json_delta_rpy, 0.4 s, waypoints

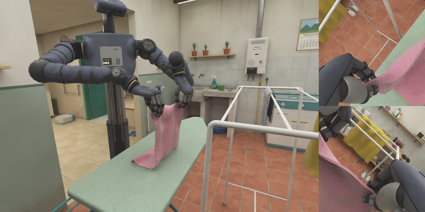R 544 162 1141, 17 27 -95, 50 80 32, 0, tips 16 36 126, 22 53 126, 4 49 127, -13 47 122, -27 49 110. L 428 295 1141, -32 -17 -93, -82 -43 37, 3, tips 15 -44 124, 21 -63 125, 4 -62 126, -13 -58 121, -28 -59 110. Camera 1171 -4 1323, -94 26 -23, 27 96 -3

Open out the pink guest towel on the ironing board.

{"right": {"position": {"x": 71.0, "y": 47.0, "z": 108.3}, "rotation": {"roll": 10.1, "pitch": -6.1, "yaw": 0.9}, "thumb": {"thumb_x": -0.8, "thumb_y": 15.3, "thumb_z": -4.7}, "index": {"index_x": -1.3, "index_y": -7.0, "index_z": -2.0}, "middle": {"middle_x": 0.7, "middle_y": -5.0, "middle_z": -2.4}, "ring": {"ring_x": 0.0, "ring_y": -0.6, "ring_z": 0.0}, "little": {"little_x": 0.1, "little_y": 0.0, "little_z": 0.0}}, "left": {"position": {"x": 62.7, "y": 44.8, "z": 109.1}, "rotation": {"roll": 7.1, "pitch": -13.8, "yaw": 0.7}, "grip": 0.00, "thumb": {"thumb_x": 0.3, "thumb_y": -6.8, "thumb_z": -2.3}, "index": {"index_x": -0.1, "index_y": 3.1, "index_z": -0.3}, "middle": {"middle_x": 0.1, "middle_y": 2.2, "middle_z": -0.6}, "little": {"little_x": 0.1, "little_y": -0.1, "little_z": 0.0}}}
